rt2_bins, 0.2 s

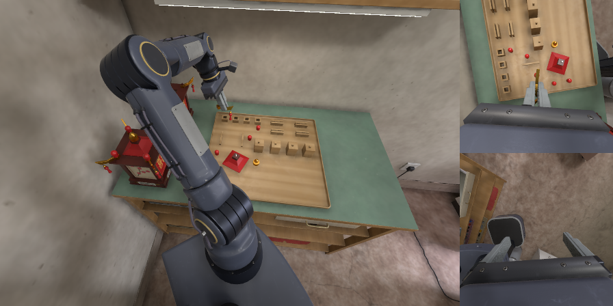R 342 -463 347, 0 0 -100, 0 -100 0, 110. L 258 585 211, 23 -26 -94, -75 -66 0, 5. Base. Head 62 55. Camera 5 64 723, 27 51 -82, 88 -47 0

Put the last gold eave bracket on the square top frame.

0 128 128 128 128 128 128 0 107 148 133 128 129 103 255 128 128 128 128 128
